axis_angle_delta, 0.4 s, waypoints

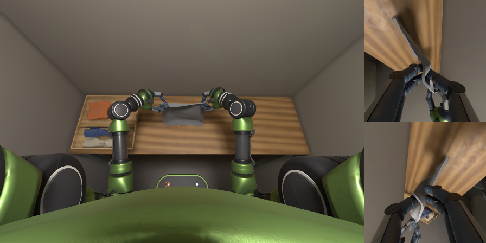R 487 -108 246, 27 38 -89, -84 -36 -41, 0, tips 0 -8 146, 12 5 147, -12 4 148. L 486 90 245, 24 -62 -75, 84 -26 48, 0, tips 0 8 146, 12 -5 147, -12 -4 146. Base. Head 0 66. Camera 92 0 918, 41 0 -91, 0 -100 0

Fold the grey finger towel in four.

right position: 3.2 0.0 -3.6; rotation: 0.13 -0.95 -0.29 0.1; thumb: 0.0 2.9 -1.8; index: 0.0 -2.3 -1.4; middle: 0.0 -2.5 -1.5
left position: 3.3 0.1 -3.6; rotation: 0.47 -0.40 0.79 0.2; thumb: 0.0 -2.9 -1.8; index: 0.0 2.4 -1.4; middle: 0.0 2.1 -1.2
base: 0.0 0.0 0.0
head: 0.1 0.0
